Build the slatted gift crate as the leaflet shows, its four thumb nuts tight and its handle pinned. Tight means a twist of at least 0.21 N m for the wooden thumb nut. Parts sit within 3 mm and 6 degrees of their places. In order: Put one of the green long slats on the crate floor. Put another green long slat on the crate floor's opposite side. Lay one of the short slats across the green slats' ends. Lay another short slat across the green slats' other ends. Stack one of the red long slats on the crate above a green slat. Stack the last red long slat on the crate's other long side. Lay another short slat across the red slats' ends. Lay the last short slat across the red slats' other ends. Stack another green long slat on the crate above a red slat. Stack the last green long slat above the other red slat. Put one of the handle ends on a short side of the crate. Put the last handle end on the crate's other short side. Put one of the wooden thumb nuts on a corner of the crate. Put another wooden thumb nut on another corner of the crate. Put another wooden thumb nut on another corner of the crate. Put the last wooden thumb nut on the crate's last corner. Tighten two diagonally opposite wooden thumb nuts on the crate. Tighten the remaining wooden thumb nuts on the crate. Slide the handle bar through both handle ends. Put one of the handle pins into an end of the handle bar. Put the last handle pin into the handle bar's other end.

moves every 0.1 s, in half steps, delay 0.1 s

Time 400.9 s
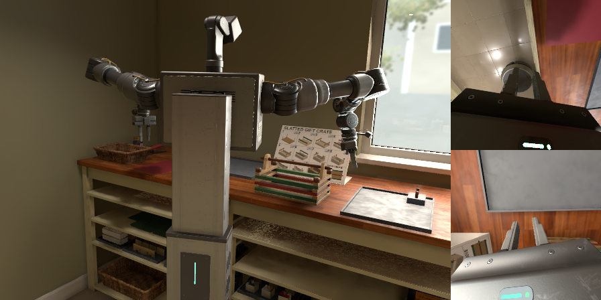C511 R653593646523597490464499407028e641497601 L395577701500600500584500555029e353490660

R615510454497512490500
R615510457497510490500e508526477
R615514457496510491500e507536485
R618518455496510491500
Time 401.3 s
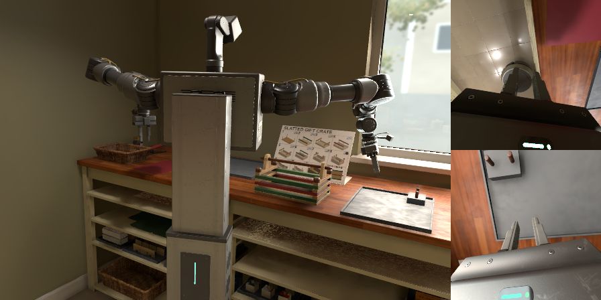C511 R675595637528595487457500410028e644503594 L395577701500600500584500555029e353490660

R619520454496512491500
R619522454496512491500e498534521
R616522456496510491500e493546535 Le500500500
R604526460497510492500
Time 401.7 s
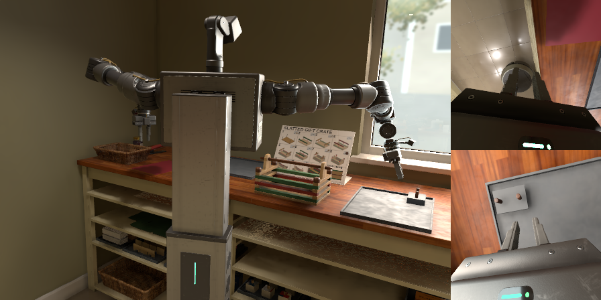C511 R698599627531593481450499413028e644509595 L395577701500600500584500555029e353490660

R583526468497508492500
R549526482
R521524495
R502516503
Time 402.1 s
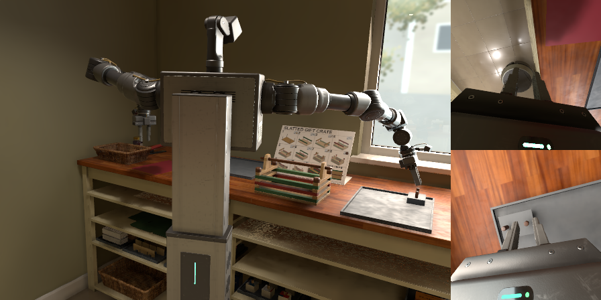C511 R712604621533592478446499416028e641519604 L395577701500600500584500555029e353490660

hold
hold
hold
hold
hold
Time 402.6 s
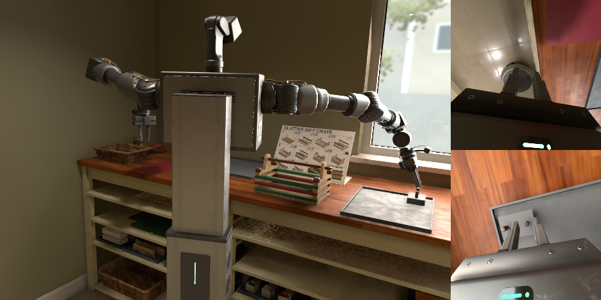C511 R712606621534591478446500416028e641520605 L395577701500600500584500555029e354490660

hold
R498500501
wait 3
R501512502
R501524502
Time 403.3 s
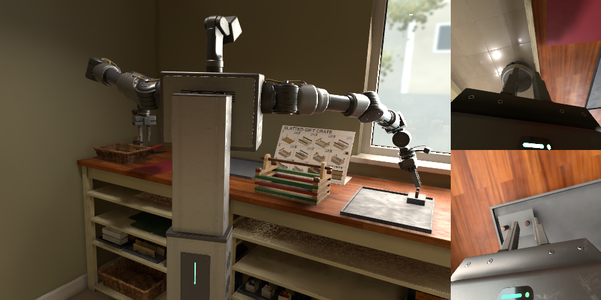C511 R712606622534591478446500416028e641520605 L395577701500600500584500555029e354490660

R500532503
R501534502502500499500
R498530501
R499524498
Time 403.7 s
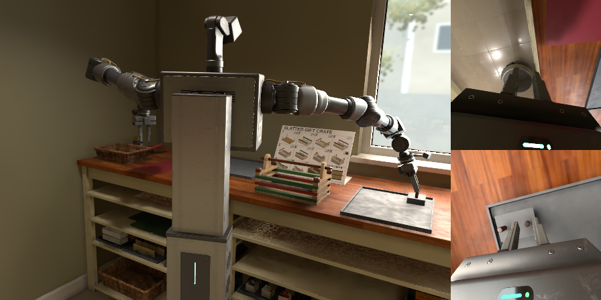C511 R712612622534591478446500416028e639525608 L395577701500600500584500555029e353490660

R499514498
hold
hold
R500498503500500500472
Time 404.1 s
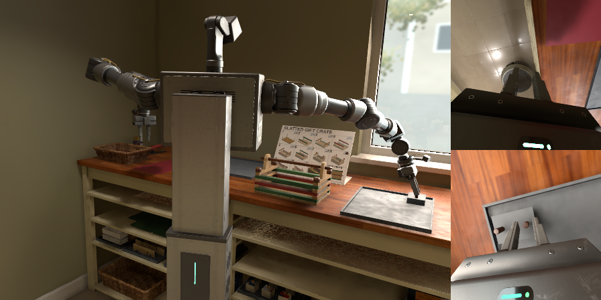C511 R712615622534591478446500416028e639527608 L395577701500600500584500555029e354490660

hold
R500500500
hold
hold
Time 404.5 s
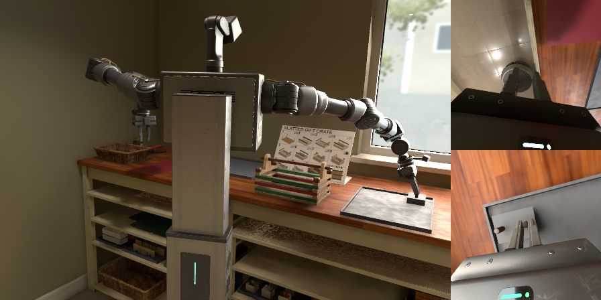C511 R712615622534591478446500416011e639527609 L395577701500600500584500555029e354490660

hold
R500478500
R500454500
R500430500
R494422502
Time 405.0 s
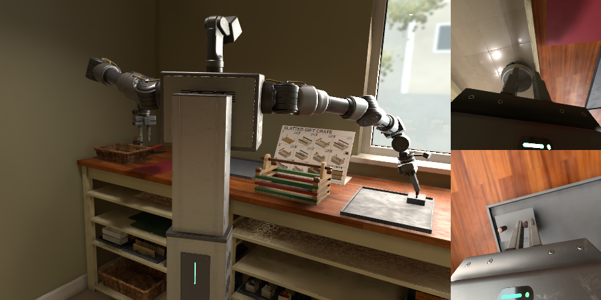C511 R712609622534591478446500416011e640524607 L395577701500600500584500555029e354490660

R470428509
R440442519
R411454527498498501500
R397462532
